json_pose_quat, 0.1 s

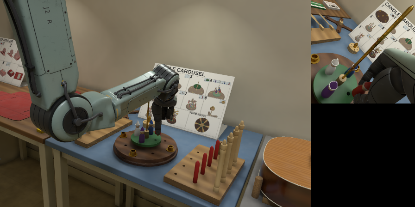R 589 -15 112, 5 1 -100, 93 35 5, 8, tips 19 36 148, 22 72 150, 8 54 76, -14 51 68. Base. Camera -221 -413 527, 84 43 -34, 48 -87 7
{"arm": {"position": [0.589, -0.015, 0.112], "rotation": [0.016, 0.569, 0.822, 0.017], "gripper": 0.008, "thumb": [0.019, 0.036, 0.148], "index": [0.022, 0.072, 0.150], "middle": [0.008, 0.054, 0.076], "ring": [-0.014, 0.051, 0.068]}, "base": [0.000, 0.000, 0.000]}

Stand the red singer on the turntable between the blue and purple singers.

{"arm": {"position": [0.589, -0.006, 0.102], "rotation": [0.013, 0.536, 0.844, 0.022], "gripper": 0.000, "thumb": [0.021, 0.046, 0.146], "index": [0.023, 0.063, 0.148], "ring": [-0.014, 0.050, 0.069]}}
